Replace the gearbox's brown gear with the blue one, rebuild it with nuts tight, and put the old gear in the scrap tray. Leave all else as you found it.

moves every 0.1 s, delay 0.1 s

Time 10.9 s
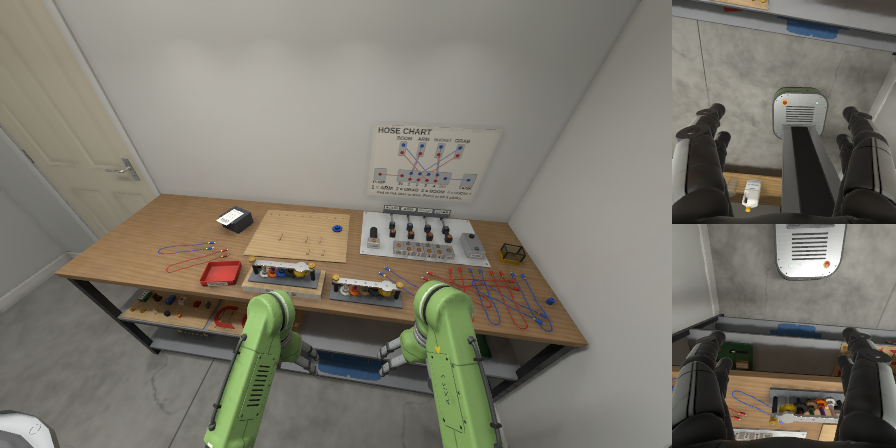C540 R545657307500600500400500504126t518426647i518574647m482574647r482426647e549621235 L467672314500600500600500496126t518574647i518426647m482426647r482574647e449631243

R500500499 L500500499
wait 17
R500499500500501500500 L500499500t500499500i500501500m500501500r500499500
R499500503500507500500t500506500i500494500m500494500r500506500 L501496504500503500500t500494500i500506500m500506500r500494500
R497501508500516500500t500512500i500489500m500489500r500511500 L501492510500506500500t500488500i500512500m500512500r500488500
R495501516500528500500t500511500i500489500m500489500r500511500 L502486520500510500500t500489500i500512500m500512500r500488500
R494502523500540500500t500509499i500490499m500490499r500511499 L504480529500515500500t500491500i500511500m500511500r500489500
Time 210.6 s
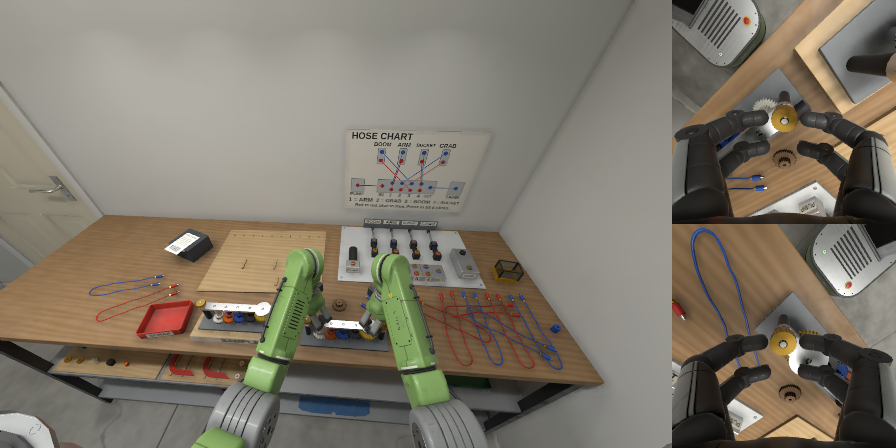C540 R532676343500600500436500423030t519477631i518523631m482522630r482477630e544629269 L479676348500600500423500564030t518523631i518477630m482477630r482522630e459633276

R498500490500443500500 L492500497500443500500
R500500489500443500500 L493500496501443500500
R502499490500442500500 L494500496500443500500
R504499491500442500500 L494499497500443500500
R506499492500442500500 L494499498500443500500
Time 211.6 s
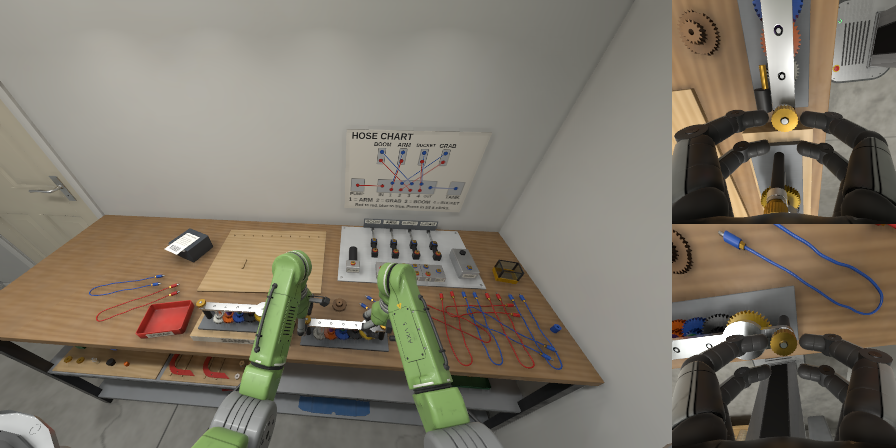C540 R535676336500600500600500494030t519477631i518523631m482522630r482477630e545621259 L472676345500600500494500400030t518523631i518477630m482477630r482522630e457641275

R505499501500467500500 L502499494500467499500
L501499498500488500500
hold
R500500499500500500500
hold
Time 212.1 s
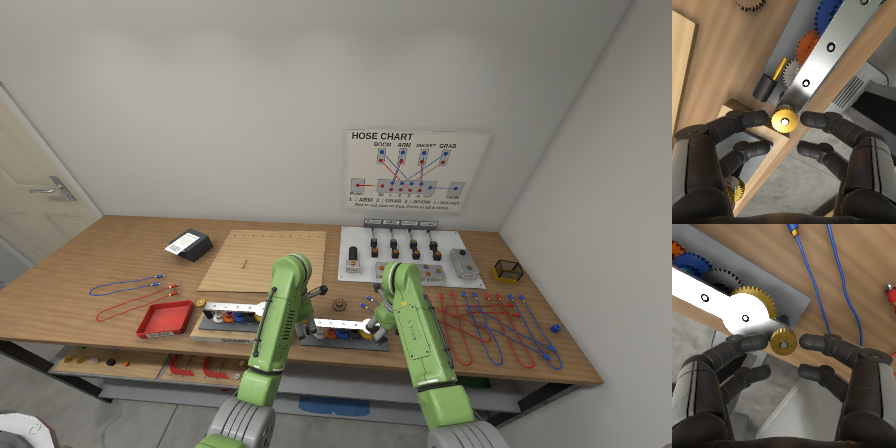C540 R537676336500600500590500544030t519477631i518523631m482522630r482477630e546618260 L473676343500600500544500410030t518523631i518477630m482477630r482522630e456641273

hold
R500499499t500503500i500497500m500498501r500502501 L499499498t500497499i500502500m500503500r500498500
Rt500505500i500495500m500495501r500504501 Lt500494499i500505500m500505500r500495500
R500499499501501500500i500495500r500505501e500506501 Lt500495500
Rt500504500i500495500m500495500r500505500 L500500498500501500500i500505500m500505500r500495500
R500499499500501500500t499499499i500499499m500499499r500501499 Lt500503500i500505500m500505500r500495500
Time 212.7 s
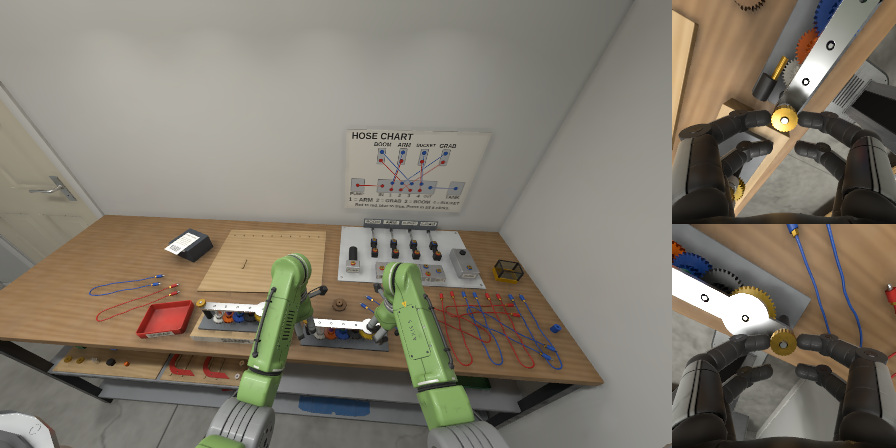C540 R538676336500600500590500543023t519481631i518520631m482519631r482480631e546619260 L473675343500600500544500410023t518519630i518480630m482481630r482519630e456641273

Rt499501498i500496498m500497498r500503498 L500499499500501500500t500501499i500503499m500502499r500498499
R499499499500502500500t500503497i500493496m500494497r500505497 L500499500500503500500t500498498i500506497m500504498r500497498
R498499498500508500500t500505497i500491496m500493496r500507496 L500500500500508500500i500506496m500504497r500497497
R496499497500528500500i500492496 L498499502500527500500i500505497m500502498r500498498
R492499496500548500500t500506498i500490496m500495498r500505498 L497499506500548500500t500499500i500503499m500499500r500499500
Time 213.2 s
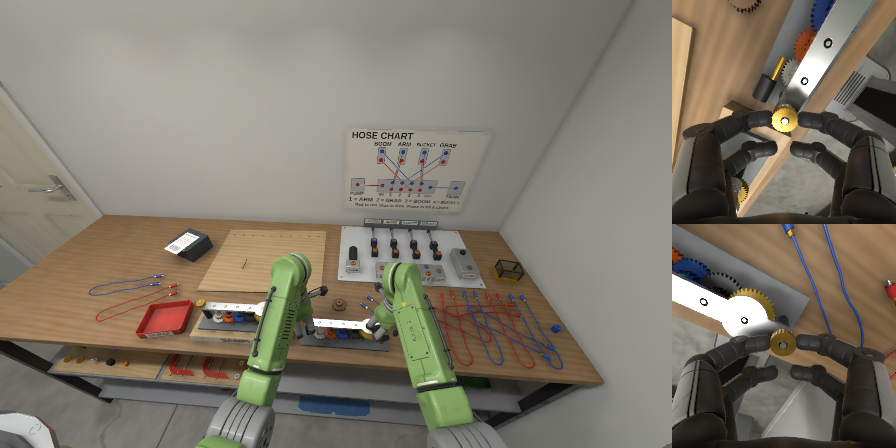C540 R537675336500600500593500538021t518481630i518518630m482513628r482487628e546620259 L472675343500600500538500407021t518519629i518482630m482487629r482514628e456640273

R491499498501556500500m500497500r500503500 L500499508500557500500i500504498m500499500
R491499500501558500500 L502499508501559500500t500498499i500505498m500501500r500499500
R491499503500559500500 L504499507501559500500i500506497m500502499r500498499
R492499505500559500500m500499500r500501500 L506499506500559500500t500497498i500507497m500503499
R494499506500558500500 L507499504500558500500r500498499
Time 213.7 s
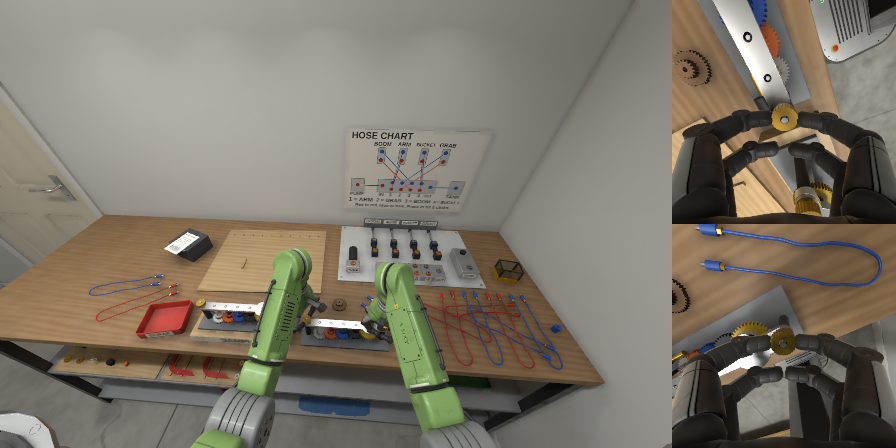C540 R533675337500600500581500441020t518482630i518517630m482508627r482491627e545625261 L473675348500600500441500419020t518519629i518482630m482488628r482513628e457636276

R495499507500559500500 L508499503501559500500t500494498i500510497m500504499r500496499
R497499508501559500500 L509499500501559500500
R500499508501558500500 L509499498500558500500m500503500r500497500
R502499508500559501500m500501500r500499500e499504511 L509499496500559500500t500494498
R504499508500559500500t500504498i499492496m500501501r500499501 L508499495500559500500
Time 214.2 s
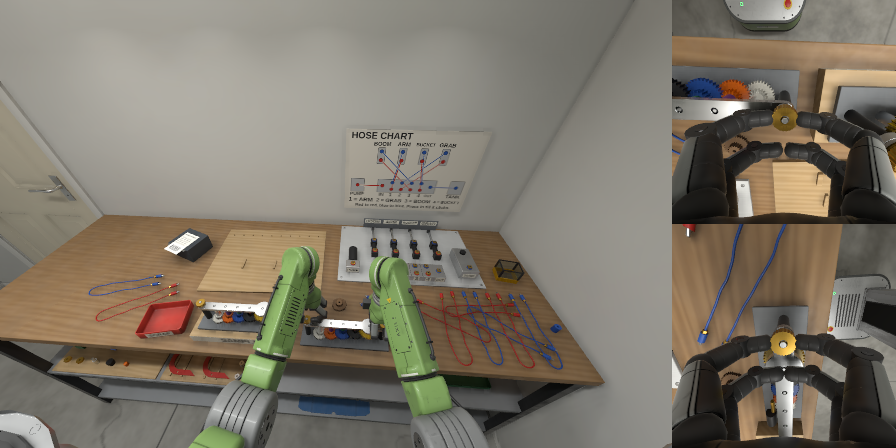C540 R531675341500600500482500402020t518482630i518517631m482507627r482492627e543630267 L477675349500600500402500517019t518518630i518483630m482492627r482508627e458632277

R506499506500558500500 L507500493500558500500
R507499505501558500500 L505500491501558500500
R508499504500558500500i499492496 L503500490501558500500t500495498i500508497m500499501r500501501
R509499502500558500500m500501500r500499500 L502500489500558500500t500496498i500507497m500498501r500502501
R510499499500558500500i499492497 L500500489500558500500i500506497m500497501
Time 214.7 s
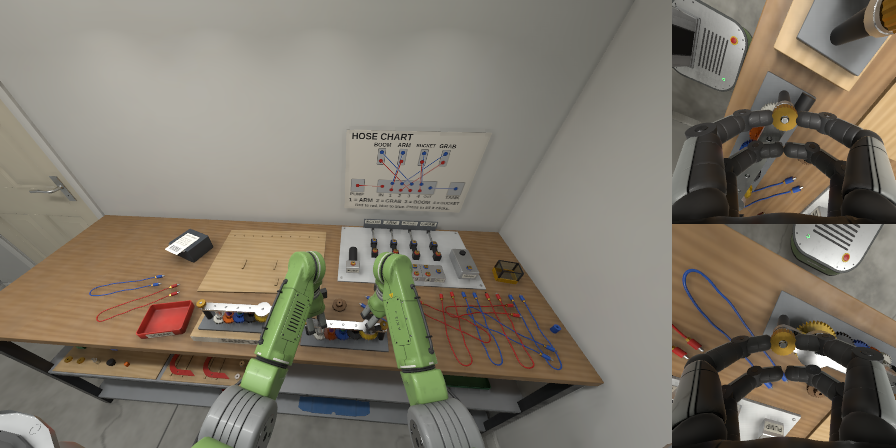C540 R534676345500600500404500472020t518482630i518517631m482508628r482491628e544634271 L481676346500600501472499596019t518518630i518483631m482492627r482508627e459629273

R510499497500559500500i499492497 L498500489500559500500t500497499i500506498r500503501
R509499495500559500500 L495500490500559500500r500502501
R508499494500559500500t500505497i499490495m500499499r500501499 L494500491500559500500t500495498i500507497m500501500r500499500
R506500492500559500500t500505498i499490495m500498499r500502499 L493500493500559500500t500493497i500509496m500503499r500497499
R504500491500555500500i499490495 L492500495500555501500i500510495m500503498r500497498
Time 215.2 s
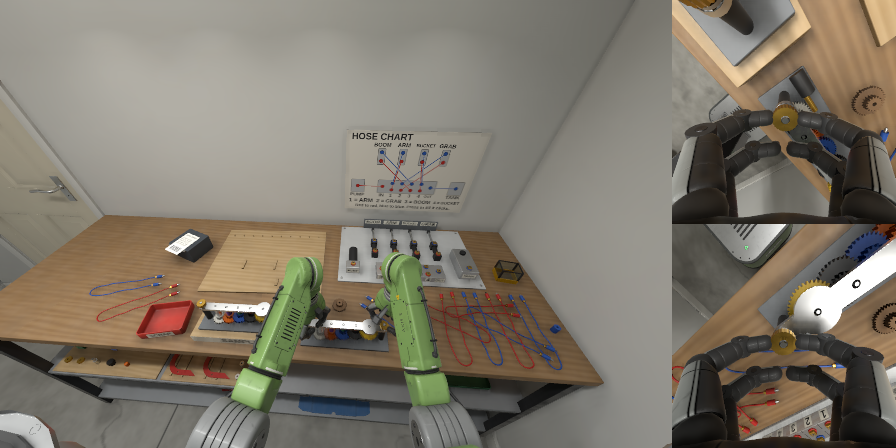C540 R539676343500600500433500574020t518482631i518518631m482509628r482490628e546639271 L480676341500600501574499568020t518519631i518483631m482490628r482511629e457625268

R501500493500534500500i499489495 L494499500500534500500i500510496
Ri499489495e500485495 L497499500500512500500i500509496m500501500e500493501
Ri499490495 Lt500495498i500508497m500499501r500501501
Rt500504498i499492496m500502501r500498501 L500499499i500507497
R500499499500501500500t500503499i499494498m500501501r500499501 L500499499500500500500t500496498i500505498
